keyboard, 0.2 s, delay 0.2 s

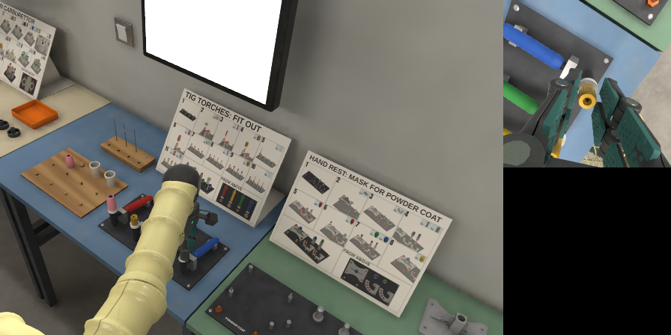R -88 908 727, 1 100 0, -37 0 -93, 24. Base. Camera 1026, 6 64 76, 100 -10 0

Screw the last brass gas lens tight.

> w1 x24
